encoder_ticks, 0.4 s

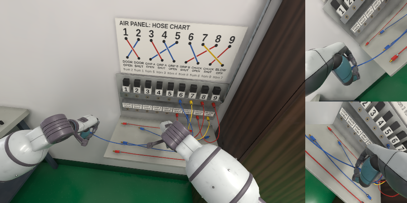R joints 75 33 -74 107 35 -68 36, 708 17 101, 16 -10 -98, 82 57 7, 0, tips 25 44 133, 27 71 136, 9 56 79. L joints 14 46 -5 133 16 -89 37, 543 380 98, 7 19 -98, -97 -20 -11, 0, tips 24 -45 133, 27 -72 135, 8 -56 78. Torso joints 537. Base. Camera 276 -102 708, 70 35 -63, 48 -88 4
2903,2425,1210,3267,2451,1275,2460,0,25,44,133,27,71,136,9,56,79,2204,2575,1991,3566,2225,1033,2471,0,24,-45,133,27,-72,135,8,-56,78,537,0,0,2048

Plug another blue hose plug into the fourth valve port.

2948,2447,1196,3258,2616,1352,2228,0,25,52,129,29,62,130,9,56,79,2248,2619,1986,3550,2380,1135,2333,0,25,-53,129,28,-63,130,8,-56,79,537,0,0,2048
